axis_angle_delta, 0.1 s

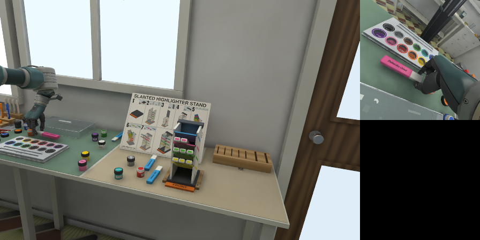R 515 -16 36, 1 -7 -100, -100 1 -1, 10, tips 15 29 124, 15 63 125, 7 44 64, -10 42 57, -21 41 52. Base. Camera -439 -967 542, 93 19 -32, 23 -97 8

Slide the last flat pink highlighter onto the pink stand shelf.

position: -0.4 -1.4 3.7; rotation: -0.24 0.13 -0.96 4.2; gripper: 0.0; thumb: 0.2 2.1 -0.7; index: 0.3 -2.0 -0.7; middle: 0.0 0.1 -0.1; ring: 0.0 0.1 -0.1; little: 0.0 0.0 0.0
